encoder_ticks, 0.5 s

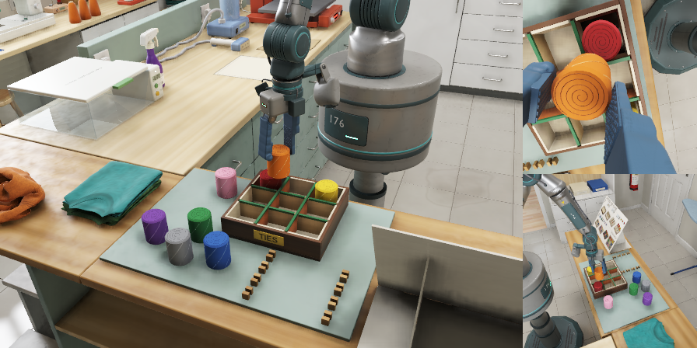R joints -6 29 127 -1 24 -71, 452 44 163, 0 0 -100, -98 21 0, 51. Torso joints 355. Base. Camera 1172 685 703, -59 -60 -53, -70 72 -4
1979,2376,3491,2041,2322,1238,51,355,0,0,2048

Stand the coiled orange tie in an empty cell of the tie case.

1924,2398,3552,2045,2243,1269,43,355,0,0,2048
